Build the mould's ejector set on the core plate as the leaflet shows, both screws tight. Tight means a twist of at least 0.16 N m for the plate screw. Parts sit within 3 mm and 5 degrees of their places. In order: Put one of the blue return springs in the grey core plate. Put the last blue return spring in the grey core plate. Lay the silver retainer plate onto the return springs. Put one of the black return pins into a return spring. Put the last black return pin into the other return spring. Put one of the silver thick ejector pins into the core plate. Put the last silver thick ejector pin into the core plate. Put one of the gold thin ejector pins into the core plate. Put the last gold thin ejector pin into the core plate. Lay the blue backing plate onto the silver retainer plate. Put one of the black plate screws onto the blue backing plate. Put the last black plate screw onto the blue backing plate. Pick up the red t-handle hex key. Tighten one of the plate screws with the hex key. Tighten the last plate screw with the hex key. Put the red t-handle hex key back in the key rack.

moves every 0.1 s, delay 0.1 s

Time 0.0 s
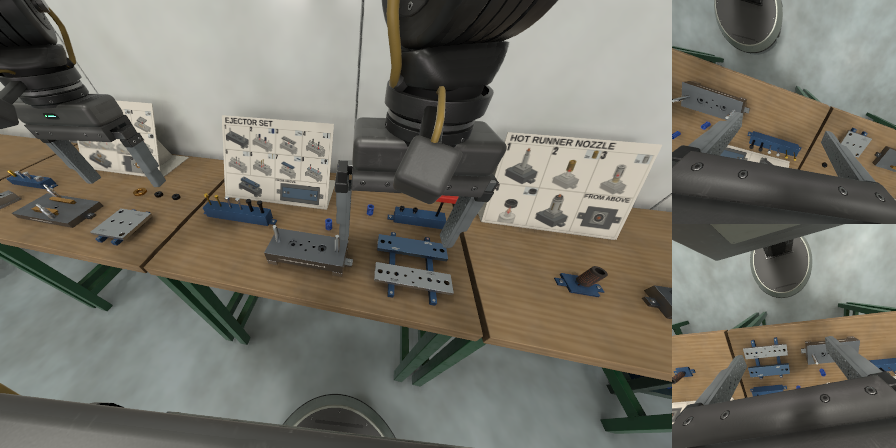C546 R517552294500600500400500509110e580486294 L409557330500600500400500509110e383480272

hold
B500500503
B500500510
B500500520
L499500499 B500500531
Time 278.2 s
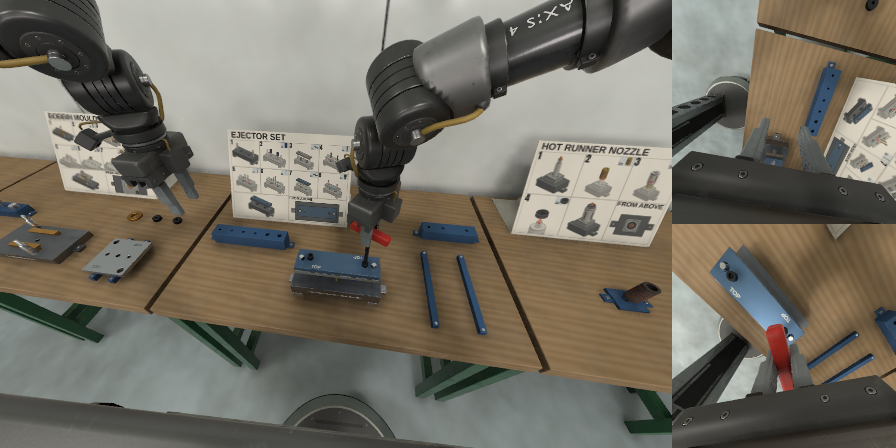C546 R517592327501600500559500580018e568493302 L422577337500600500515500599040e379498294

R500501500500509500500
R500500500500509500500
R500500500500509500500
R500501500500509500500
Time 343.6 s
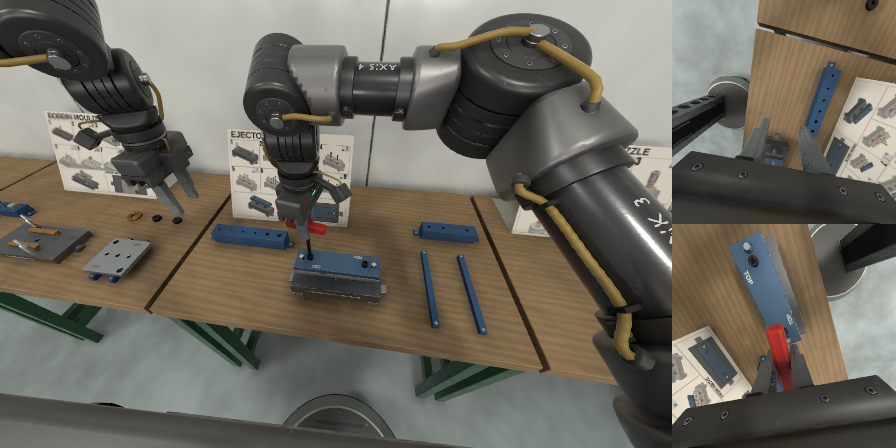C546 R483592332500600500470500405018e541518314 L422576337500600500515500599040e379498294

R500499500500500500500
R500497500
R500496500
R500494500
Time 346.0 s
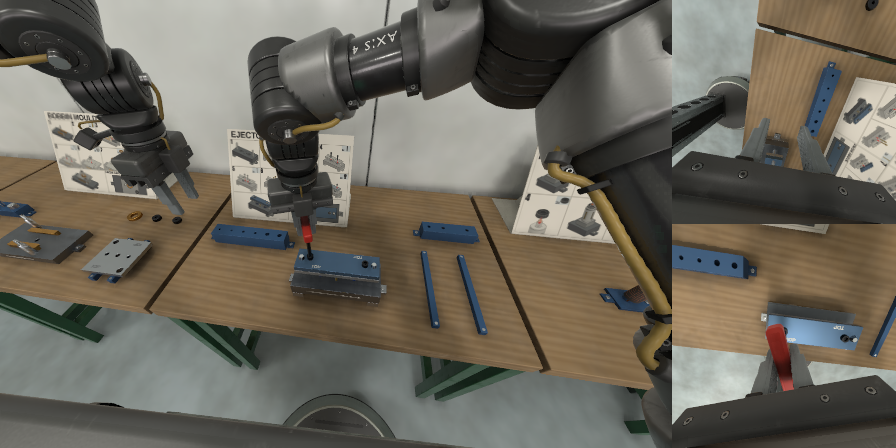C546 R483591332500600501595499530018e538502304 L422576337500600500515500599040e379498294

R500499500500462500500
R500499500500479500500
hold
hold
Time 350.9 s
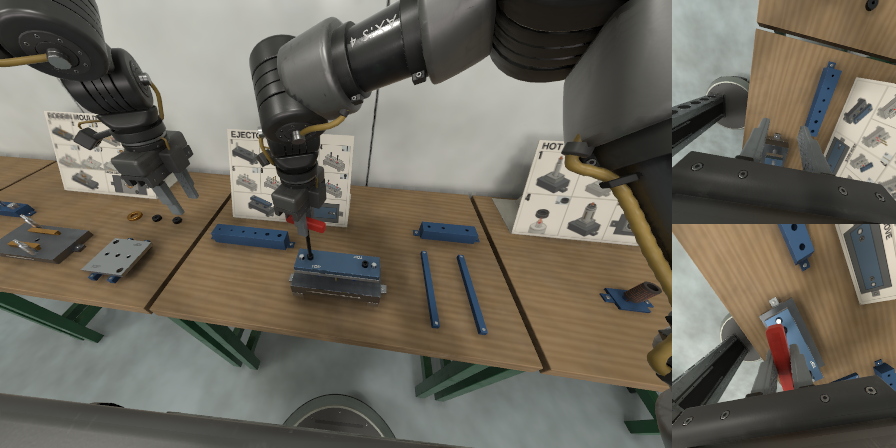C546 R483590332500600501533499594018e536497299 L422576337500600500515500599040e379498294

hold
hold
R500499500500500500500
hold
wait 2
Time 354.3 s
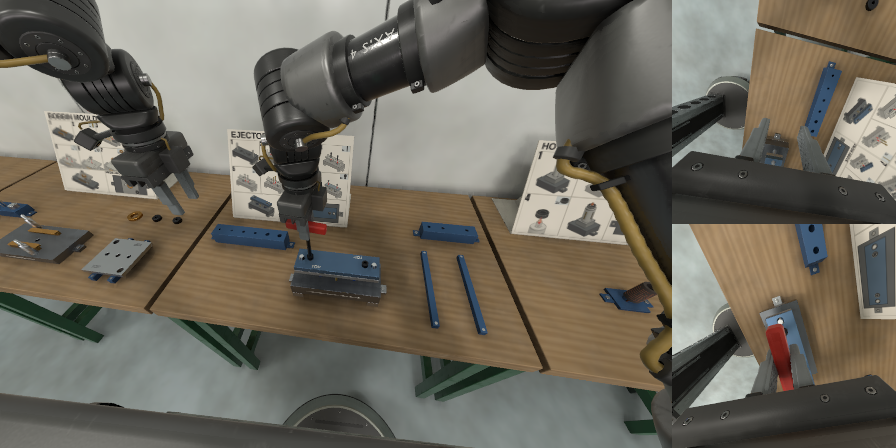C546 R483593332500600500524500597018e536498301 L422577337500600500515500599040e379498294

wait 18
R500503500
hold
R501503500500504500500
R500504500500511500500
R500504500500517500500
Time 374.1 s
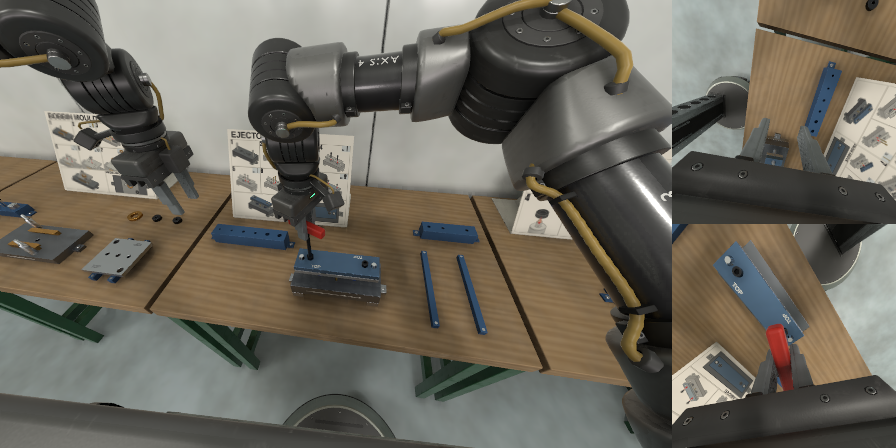C546 R483593332500600500445500417018e541513312 L422576337500600500515500599040e379498294

R500503500500520500500
R500503500500519500500
R500499500
R501498500500502501500
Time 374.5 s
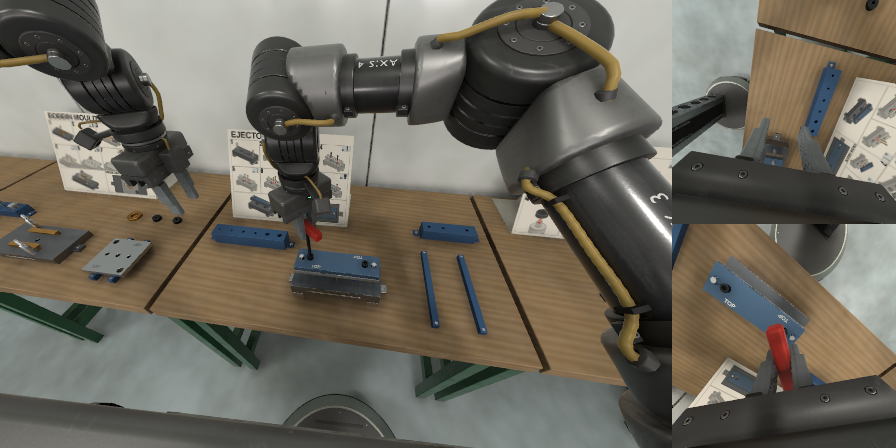C546 R483593332500600500425500434018e541515312 L422576337500600500515500599040e379498294

R501498500500496501500
R500498500500495500500
R500497500
R500497500
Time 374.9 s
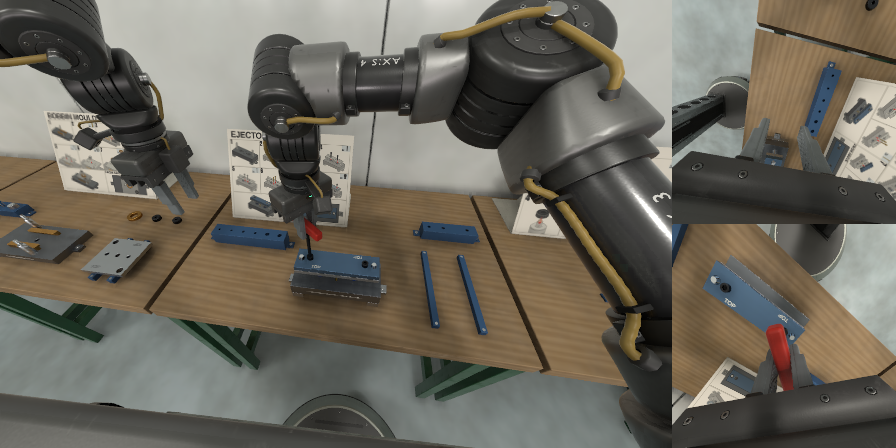C546 R483592332499600500428499431018e541515312 L422576337500600500515500599040e379498293

R500496500
R500496500
hold
hold
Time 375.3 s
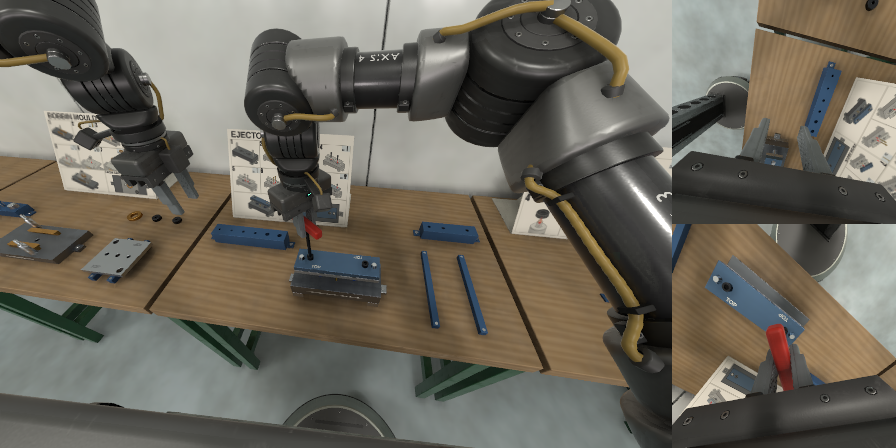C546 R483591332500600500428500431018e541514312 L422576337500600500515500599040e379498293

hold
hold
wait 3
R499499500500498499500e498493496
R499499500500485499500
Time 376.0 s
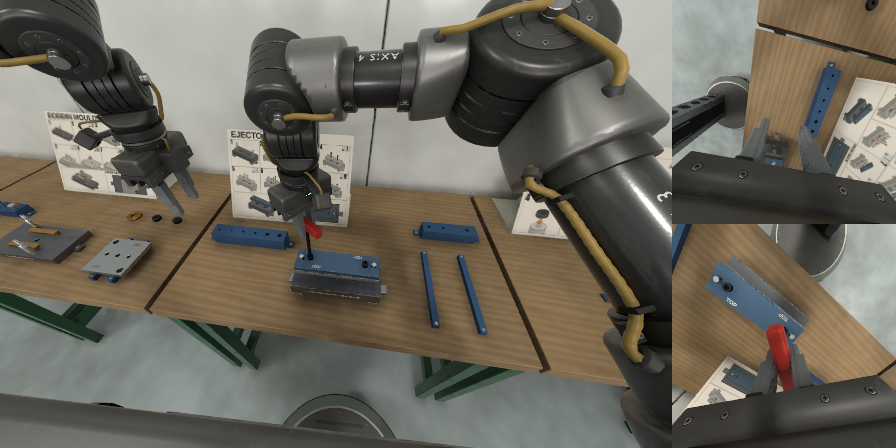C546 R483591332500600500428500431018e541514312 L422576337500600500515500599040e379498293

R500499500500471500500
R500500499500462500500
R501499499500460500500
R501500499500460500500
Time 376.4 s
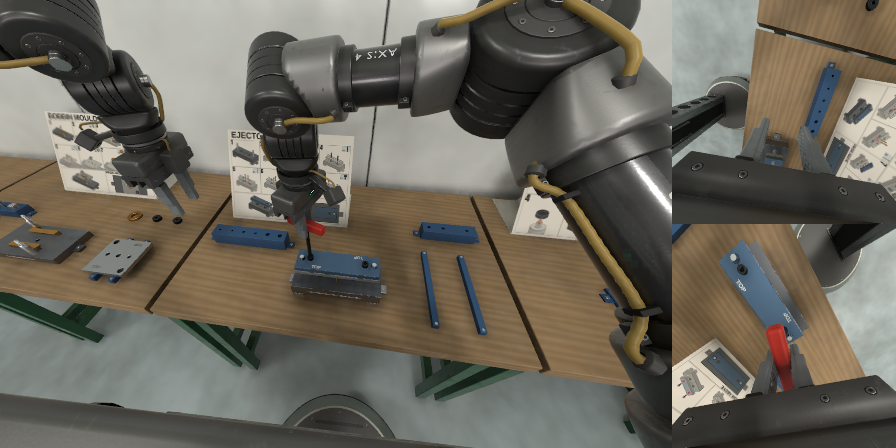C546 R483591332500600500459500409018e540511310 L422577337500600500515500599040e379498294

R501499500500460500500
R500499500500460500500e499490493
R500499500500460500500
R501499500500460500500
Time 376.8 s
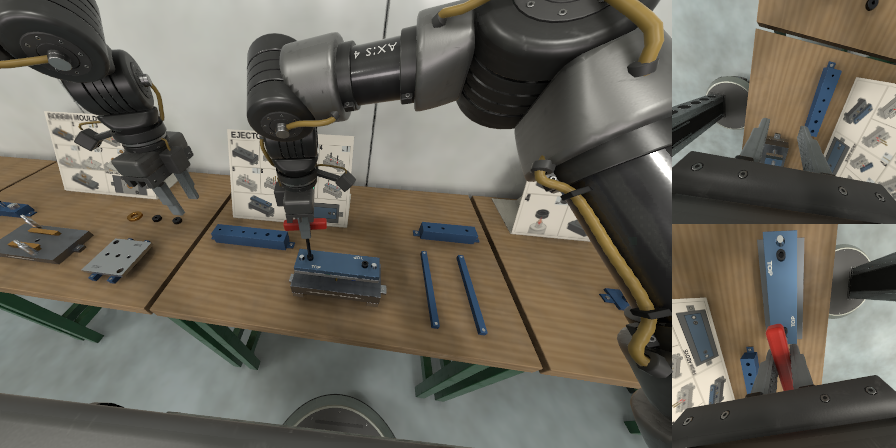C546 R483591332501600500512500401018e539508308 L422577337500600500515500599040e379498294

R501499500500460500500
R500499500500460500500
R500500500500460500500e497489492
R500499499500461500500
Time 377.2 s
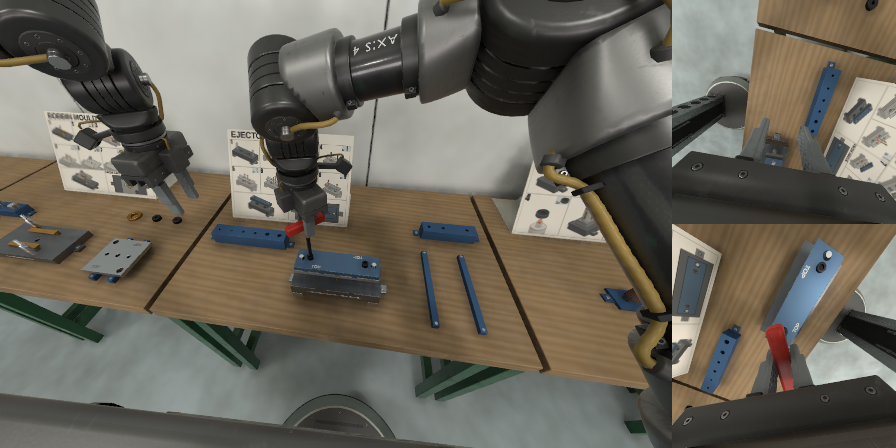C546 R483591332501600500561500421018e539504306 L422576337500600500515500599040e379498293

R500499500500460500500
R500499499500460500500
R500500500500463500500
R500500500500475500500
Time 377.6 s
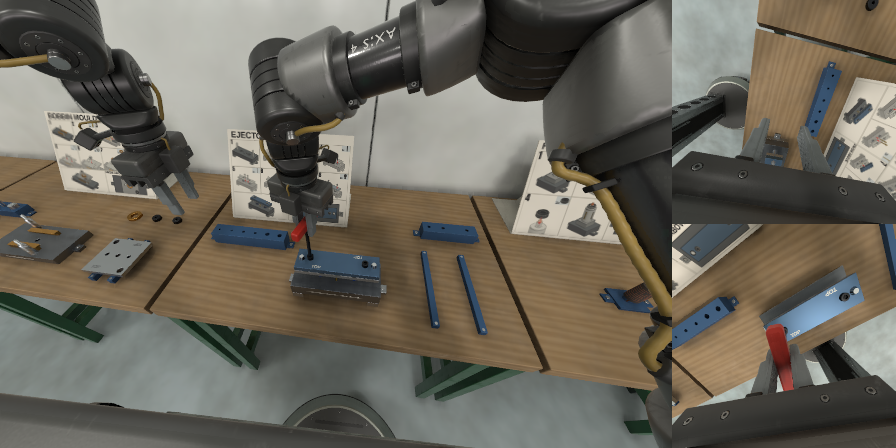C546 R483591332501600500593500464018e537500303 L422577337500600500515500599040e379498294

R500499500
hold
hold
R501500500500500500500
hold
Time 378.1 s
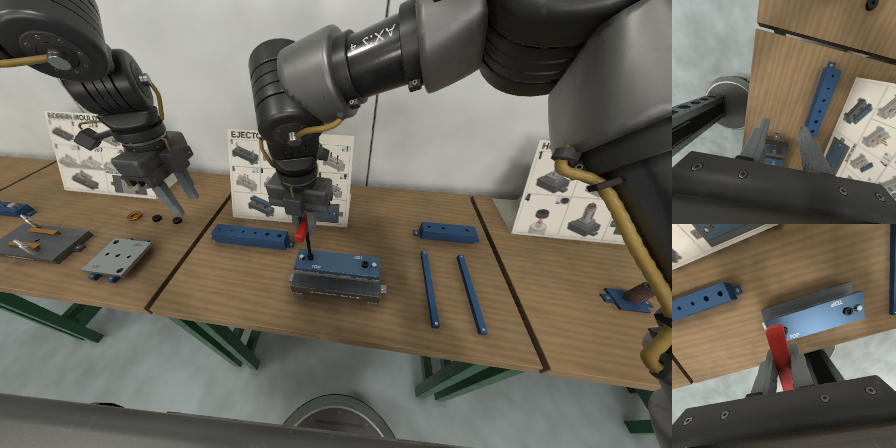C546 R483591332500600500598500479018e537499302 L422577337500600500515500599040e379498294

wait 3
R500501499
hold
R500502499
R500502500
R500503500
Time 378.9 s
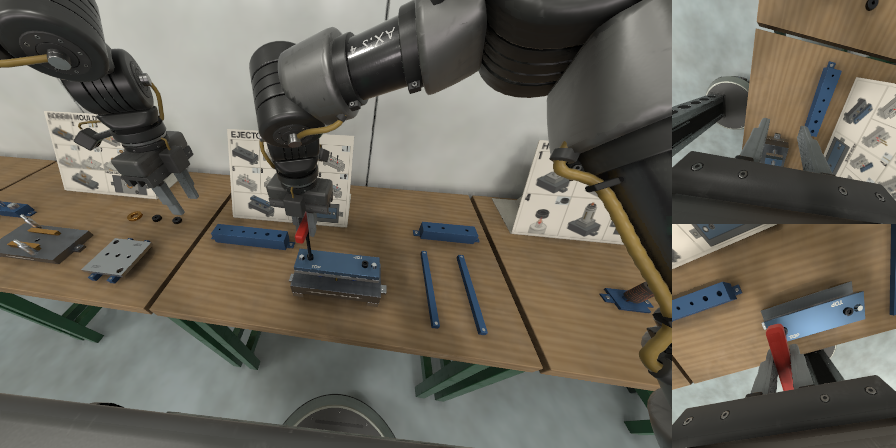C546 R483592332500600500598500479018e537500302 L422577337500600500515500599040e379498294

hold
R500502500
hold
hold
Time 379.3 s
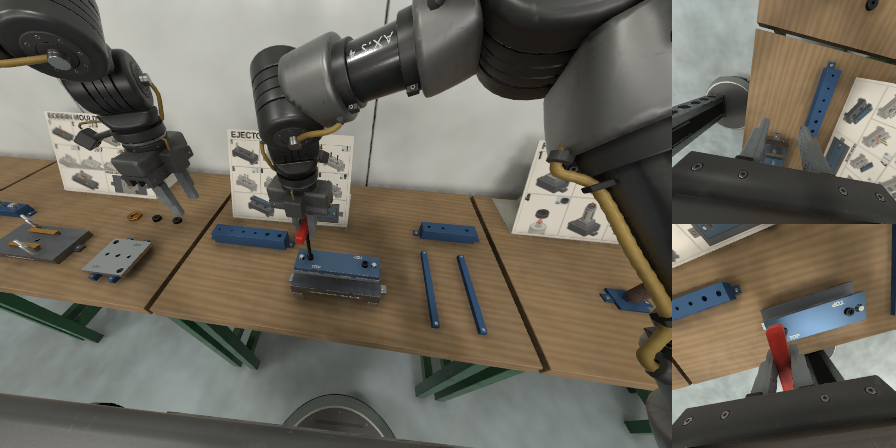C546 R483592332501600500598500479018e537500302 L422577337500600500515500599040e379498294

R500500500
R500501500
R500502500
R500503500
R500504500
hold
R500504500500506500500
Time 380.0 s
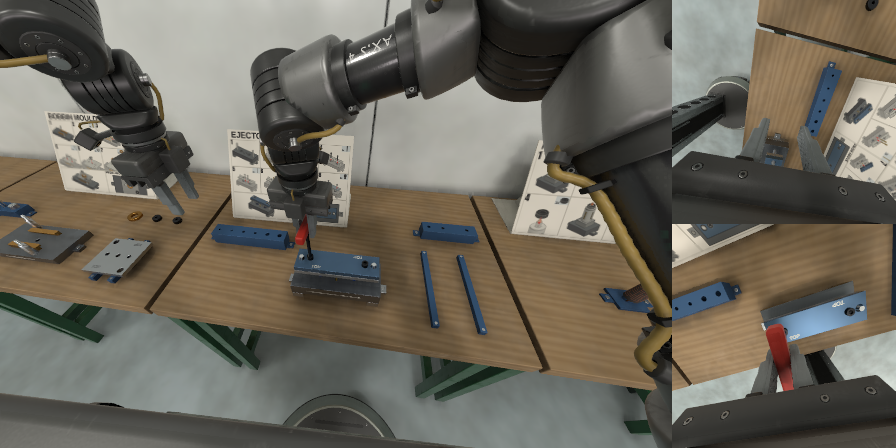C546 R483593332501600500598500479018e537501303 L422576337500600500515500599040e379498294

R500504500500518500500
R500503500500528500500
R501503500500531501500
R501504500500532501500
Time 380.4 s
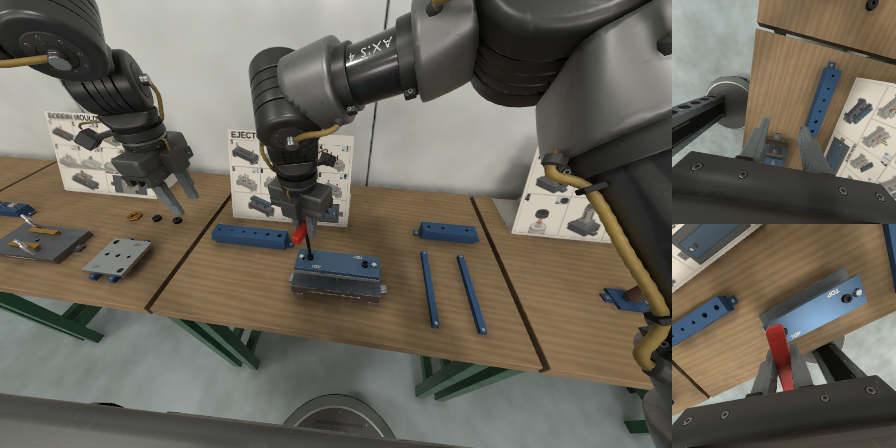C546 R483593332501600501589500455018e537502304 L422577337500600500515500599040e379498294

R501504500500533501500
R500503501499533500500
R500503501499533500500
R500504501499532500500
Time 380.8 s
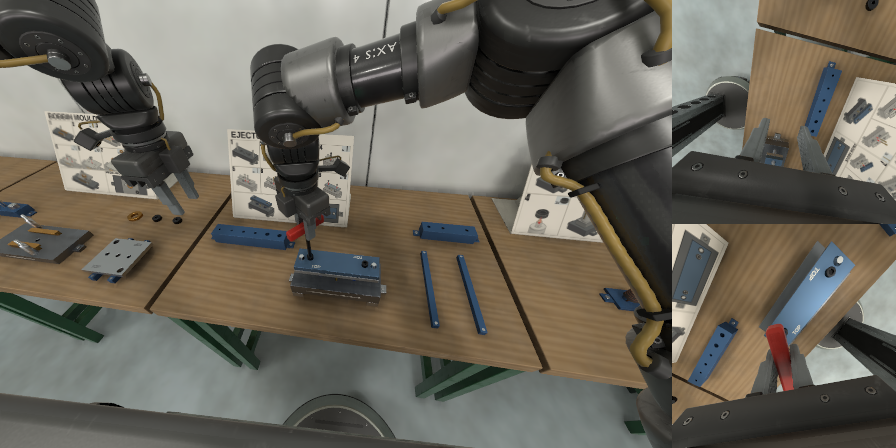C546 R483593332500600500562500422018e539505307 L422576337500600500515500599040e379498294

R500504500500532500500
R500503500500533500500
R501503500500533500500
R500504500500532500500
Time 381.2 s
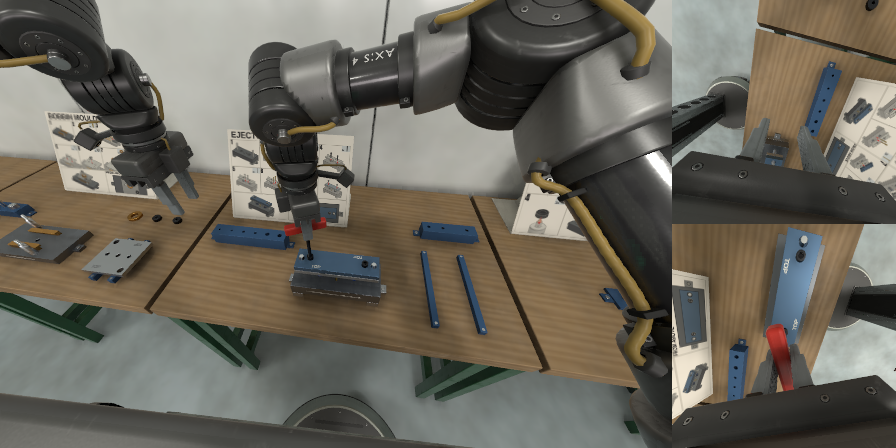C546 R483593332501600500524500403018e539508309 L422576337500600500515500599040e379498294

R501504500500532500500
R501504500500532500500
R501503500500533501500
R501503500500533501500
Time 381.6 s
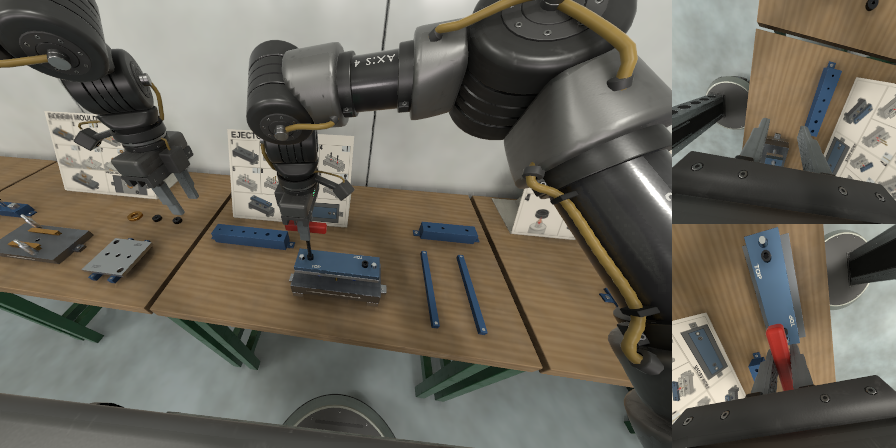C546 R483593332500600501481501402018e540511311 L422576337500600500515500599040e379498294

R500504500500533500500
R501504501499533500500
R501504501499533500500
R501501500500525500500
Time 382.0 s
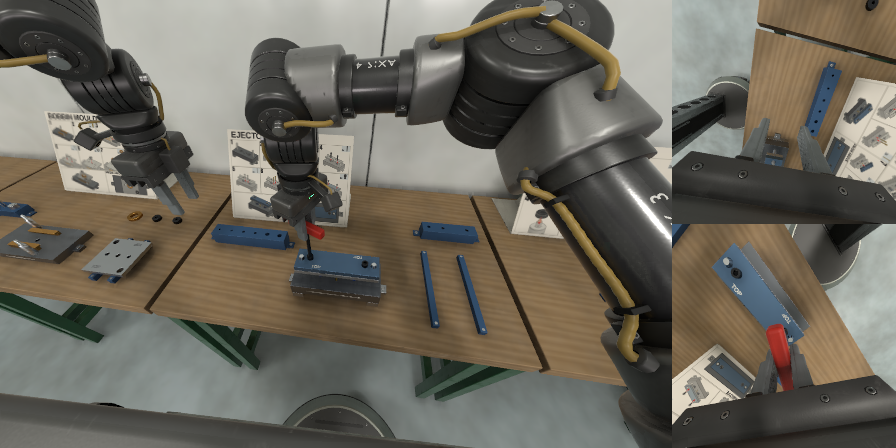C546 R483593332500600500441500419018e541515312 L422576337500600500515500599040e379498294

R501499500500511500500
R501498500500500500500
R501498500500496500500
R500498500500496499500
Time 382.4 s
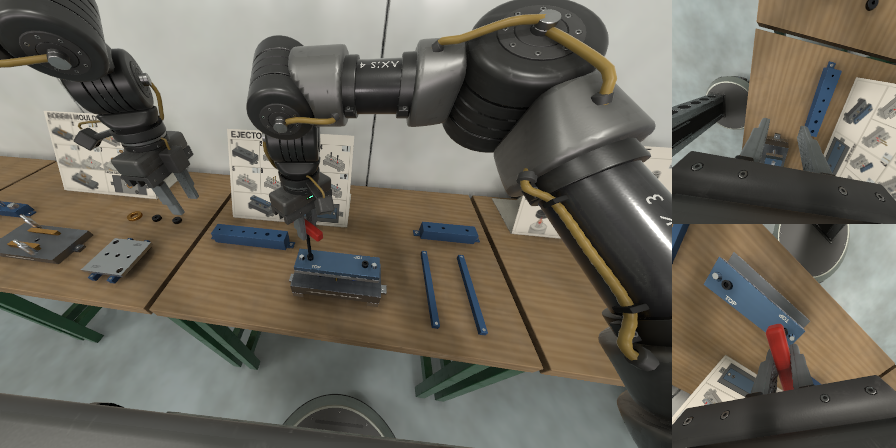C546 R483593332500600500431500428018e541516313 L422577337500600500515500599040e379498293

R500497500
R500497500
R500496500
hold
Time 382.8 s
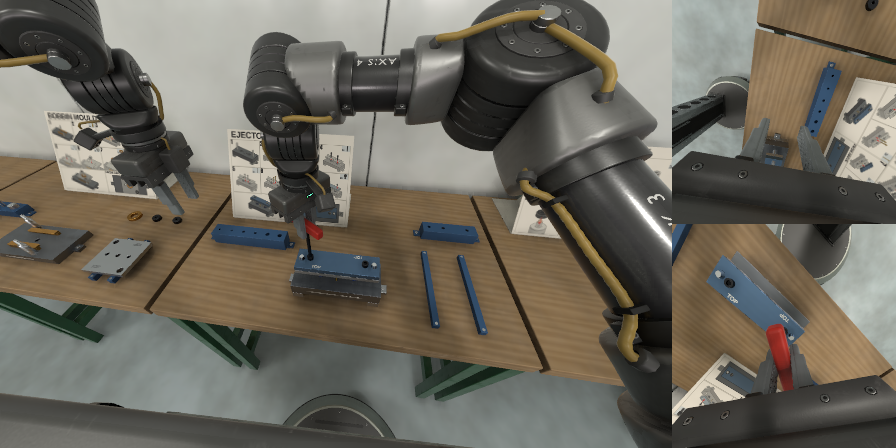C546 R483592332500600500433500426018e541515312 L422576337500600500515500599040e379498294

hold
hold
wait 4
R500499500500498500500e501493497
R500499500500485500500
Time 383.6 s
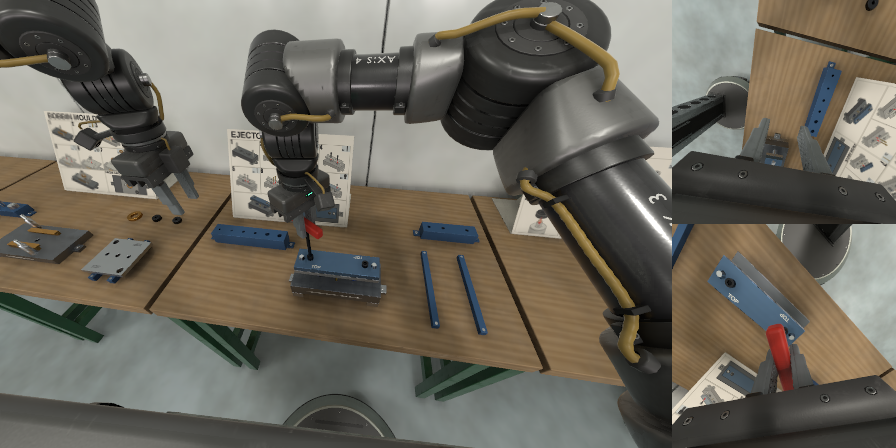C546 R483592332501600500433500426018e540515312 L422577337500600500515500599040e379498294

R500499500500471500500
R500500499500462500500
R501500500500460500500
R500499500500460500500
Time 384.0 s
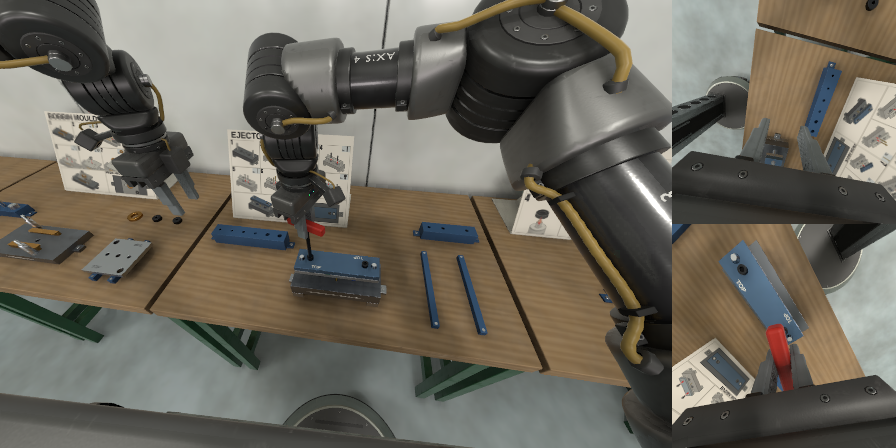C546 R483592332501600500453500412018e540512311 L422577337500600500515500599040e379498294

R500499499500460500500
R500499499500460500500
R501500499500460500500
R500500500500460500500e499489493
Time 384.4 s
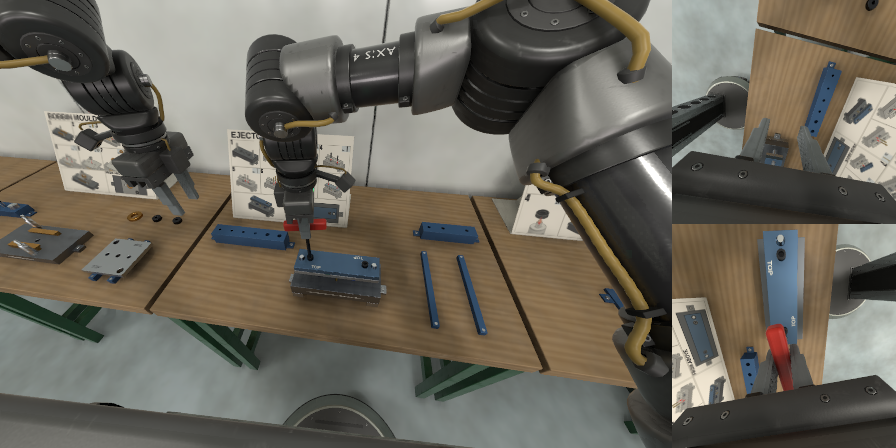C546 R483592332501600500512500401018e539509309 L422577337500600500515500599040e379498294

R500500500500460500500
R500499500500460500500
R500499499500460500500
R501499500500461500500
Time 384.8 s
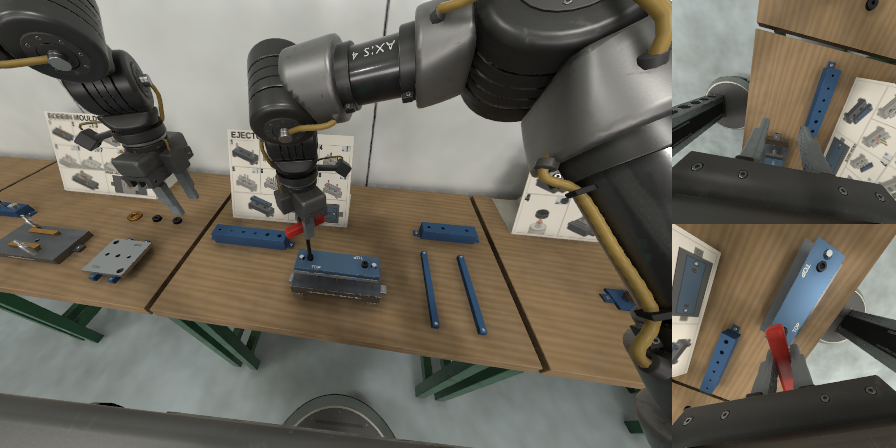C546 R483592332501600500562500421018e539505306 L422577337500600500515500599040e379498294

R501499499500461500500
R501499500500460500500
R500500499500462500500e496491492
R500500500500475500500
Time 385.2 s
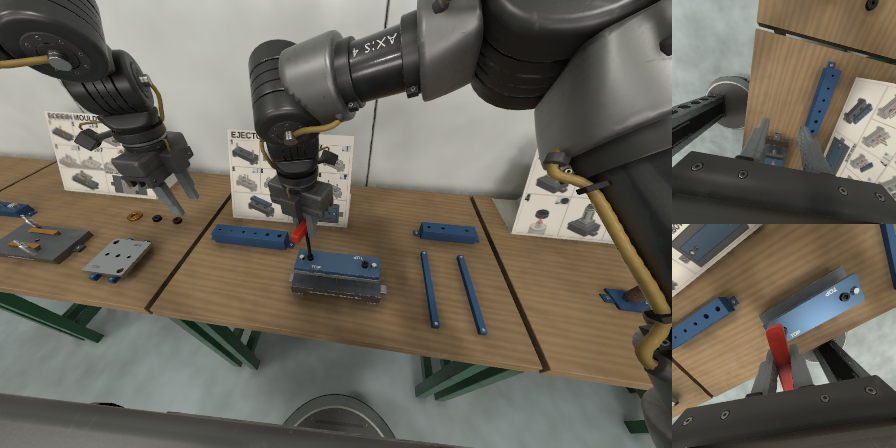C546 R483592332501600501593500464018e538502304 L422577337500600500515500599040e379498294

hold
R500499500
R500499500500500500500
hold
hold
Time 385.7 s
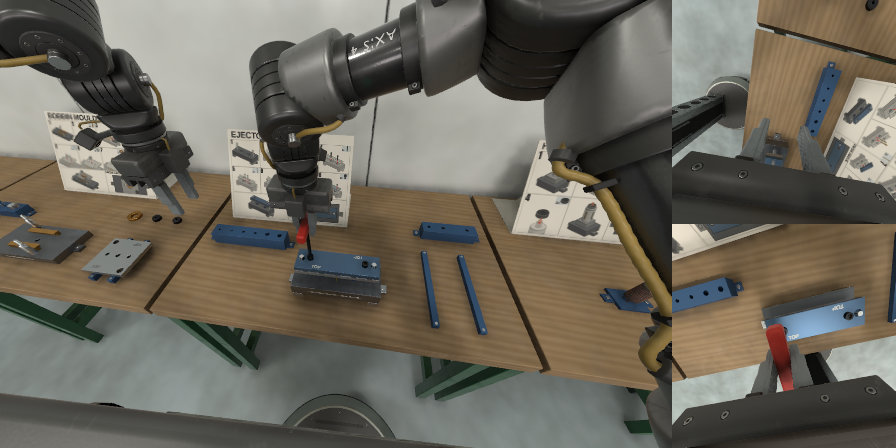C546 R483592332500600501599500486018e537500303 L422577337500600500515500599040e379498293

hold
R501501500
R501502500
R501502500
R500502500
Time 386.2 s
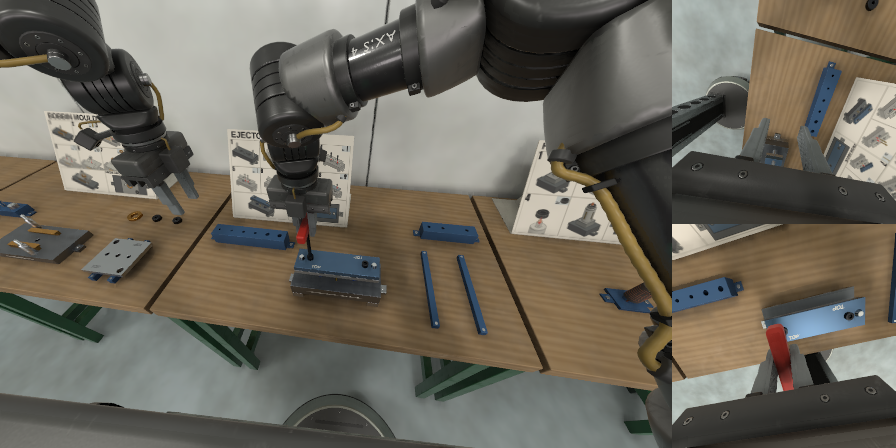C546 R483592332500600500599500485018e537501303 L422577337500600500515500599040e379498294

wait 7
R500500500
hold
hold
hold
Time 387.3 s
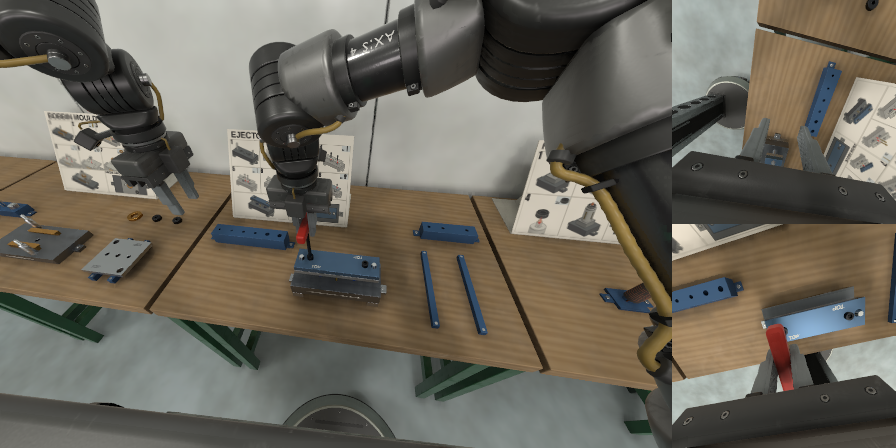C546 R483592332501600500599499485018e537501303 L422577337500600500515500599040e379498294

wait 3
R500501500
hold
R500501500500501500500
R500502500500504500500
R500501500500507500500
R500501500500508500500
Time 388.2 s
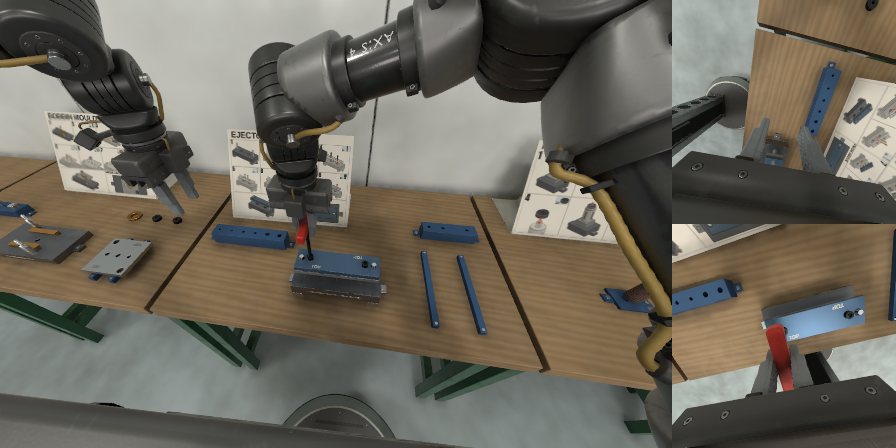C546 R483592332501600501598499482018e537501303 L422576337500600500515500599040e379498294

R500502500500509500500
R500501500500509500500
R501500500500509501500
R501500500500509501500
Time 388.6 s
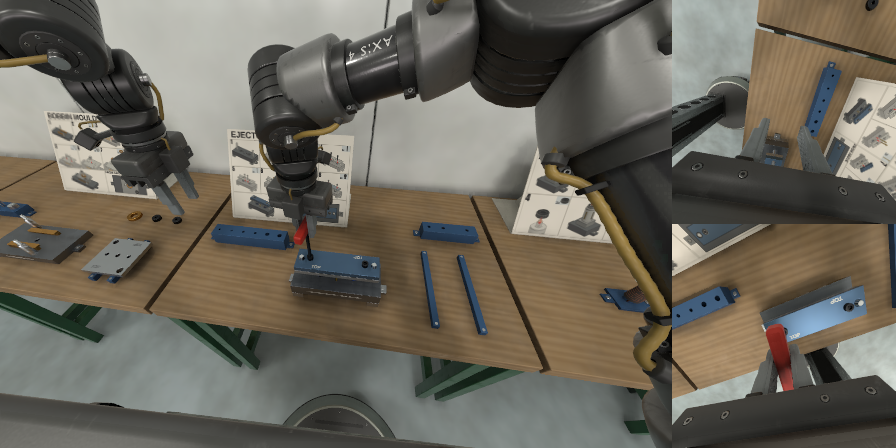C546 R483593332501600500596499471018e537502304 L422577337500600500515500599040e379498293

R500501500500509500500
R500502500500509500500
R500502500500509500500
R500501500500509500500
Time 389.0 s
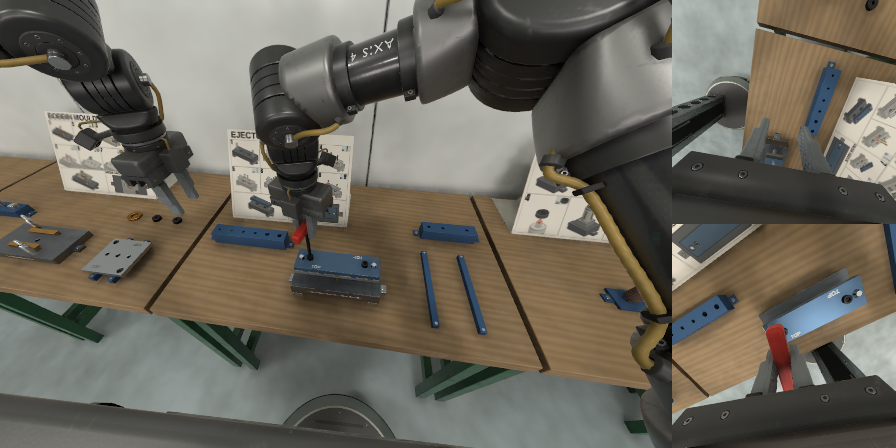C546 R483593332500600500591500459018e538503305 L422576337500600500515500599040e379498294

R500499500500499500500
hold
hold
hold
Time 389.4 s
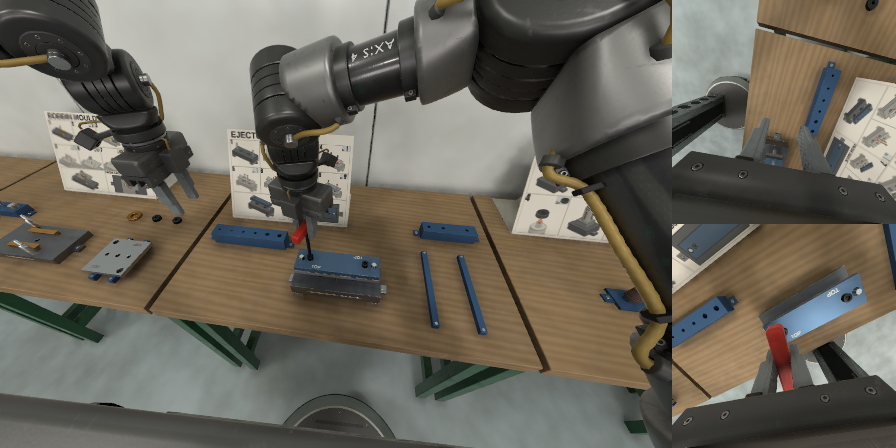C546 R483593332500600500591500459018e538503305 L422577337500600500515500599040e379498294

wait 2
R500501500
R500502500
R501502500
R501503500
hold
R500502500
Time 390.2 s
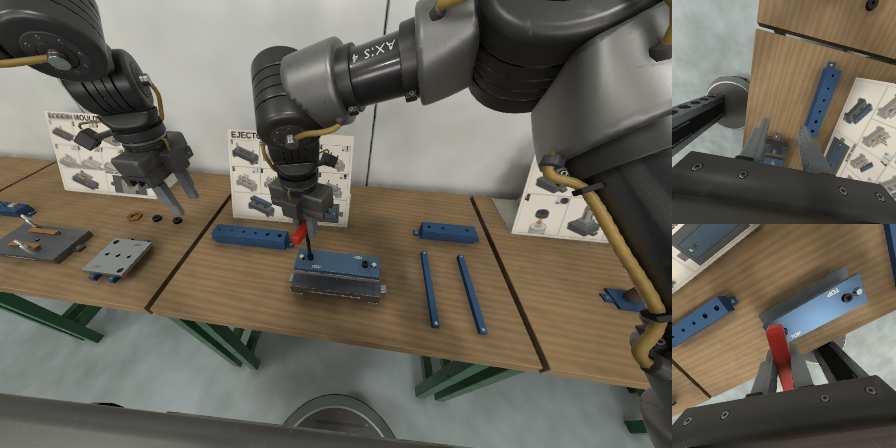C546 R483593332500600500591500459018e538503305 L422577337500600500515500599040e379498294

hold
hold
hold
hold
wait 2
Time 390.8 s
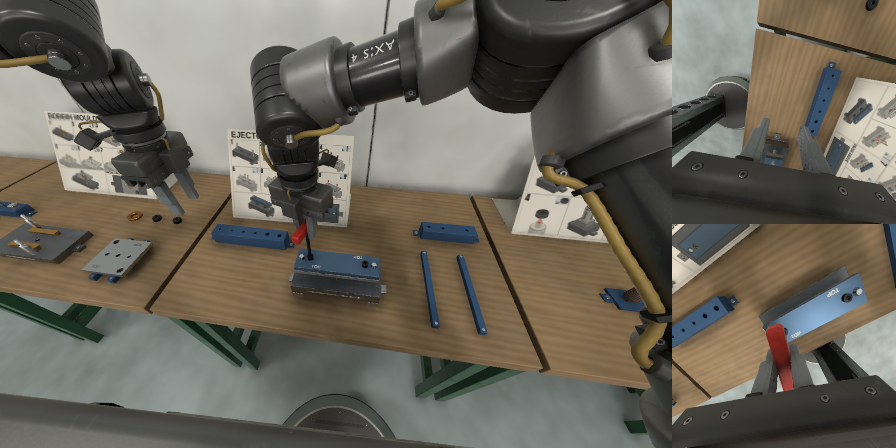C546 R483593332500600500591500459018e538503305 L422577337500600500515500599040e379498294

hold
R501503500
hold
R501504500500501500500
R501504500500510500500
R500504500500521500500
R500503500500528500500
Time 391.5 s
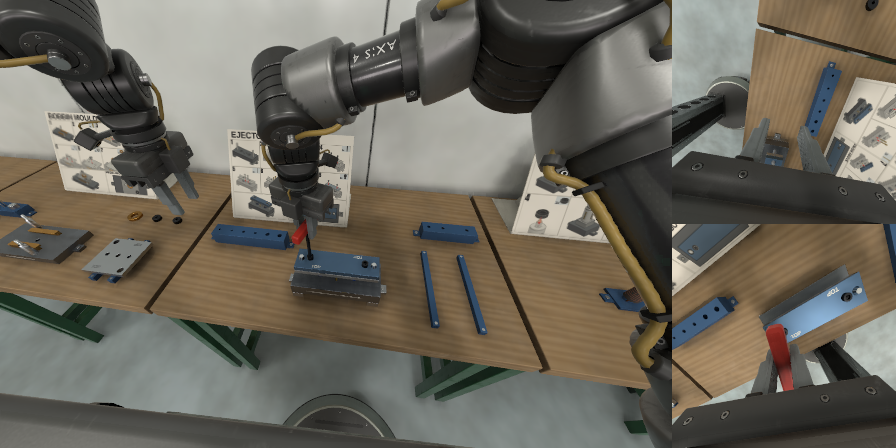C546 R483593332500600501589500455018e539504306 L422576337500600500515500599040e379498294

R500503501499529500500
R500504501499529500500
R500504500500530500500
R501503500500529500500
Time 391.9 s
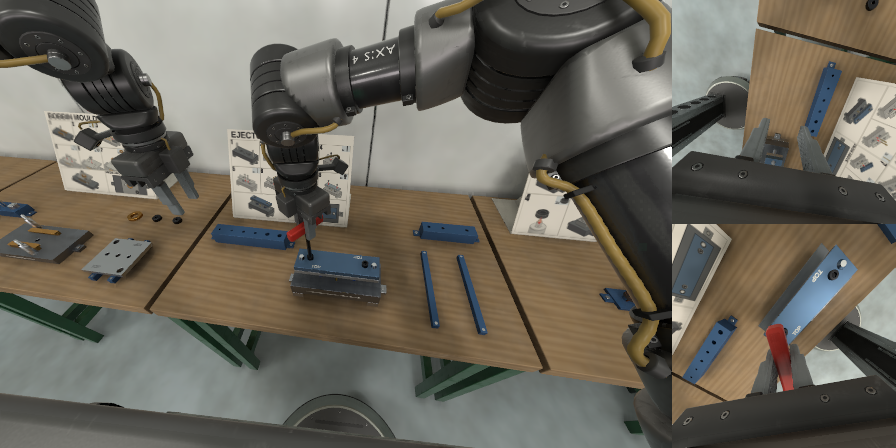C546 R483593332500600500566500425018e539506307 L422577337500600500515500599040e379498294

R501503500500529501500
R501504500500529501500
R501504500500530500500
R501503500500530500500
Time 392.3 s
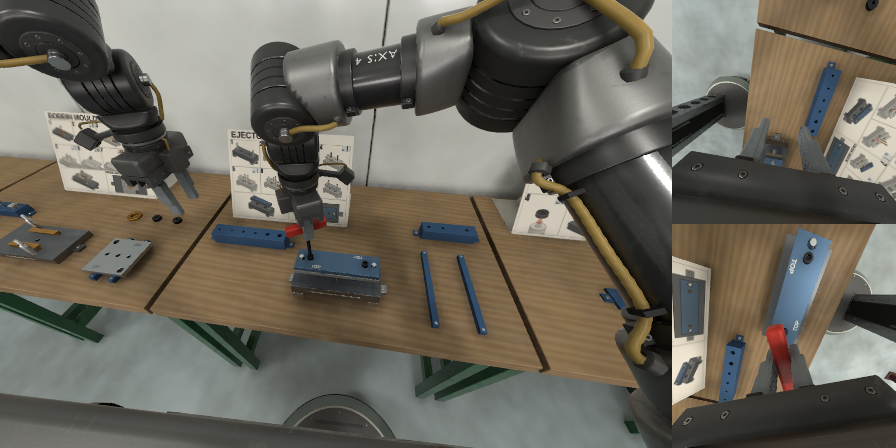C546 R483593332500600501538500407018e540509309 L422576337500600500515500599040e379498294

R501503501499530500500
R501504501499529500500
R500504500500529500500
R501503500500530500500
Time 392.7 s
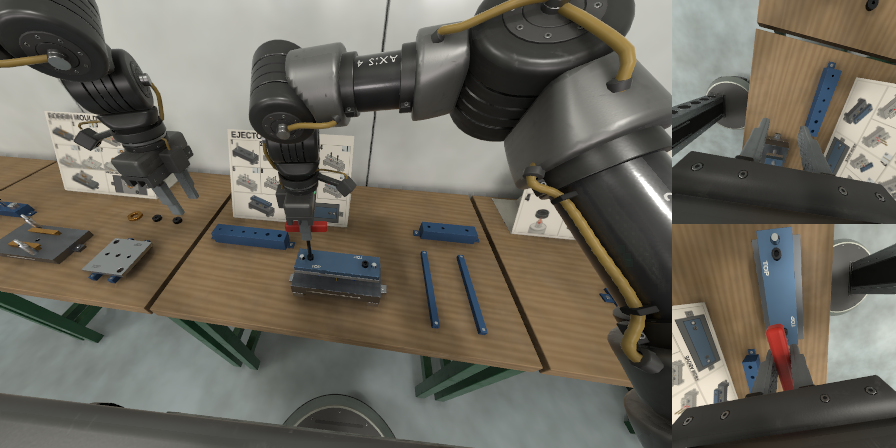C546 R483593332500600500495500400018e541512311 L422577337500600500515500599040e379498294

R500503500500529500500
R500504500500529500500
R500504500500529500500
R500503500500530500500
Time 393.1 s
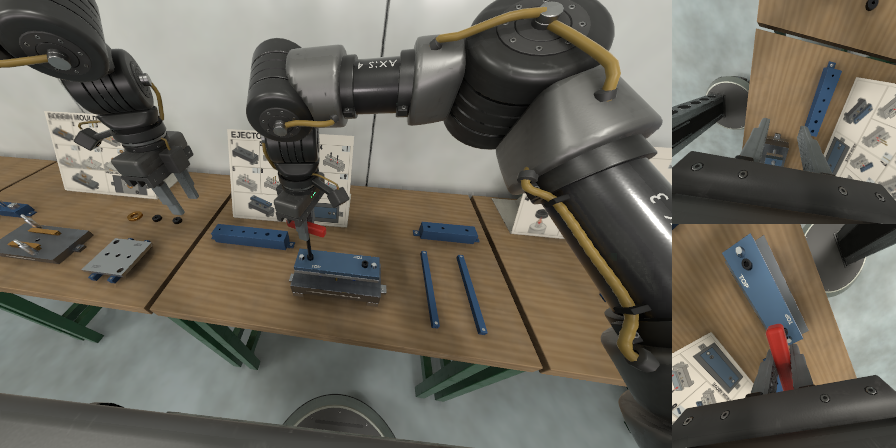C546 R483593332500600500457500410018e541515312 L422576337500600500515500599040e379498294

R500503500500527500500
R501500500500516500500
R501498500500505500500
R501498501499497500500
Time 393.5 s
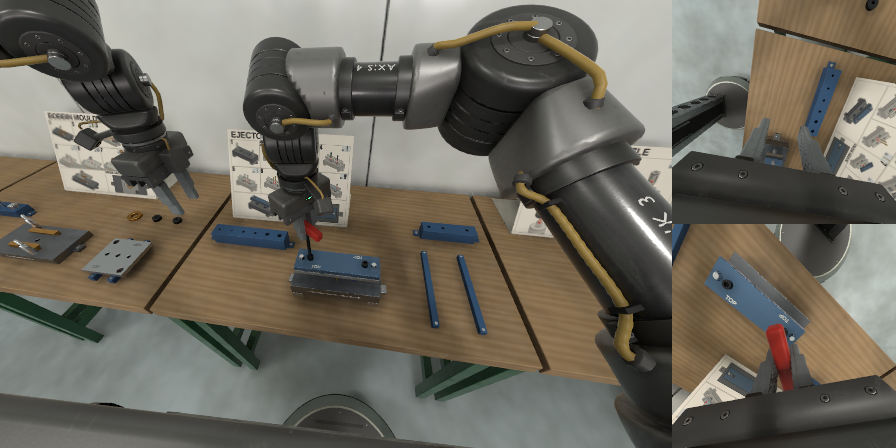C546 R483593332500600501430501429018e541517313 L422577337500600500515500599040e379498294

R501498500500496500500
R501498500500497500500
R500497499
R500496500
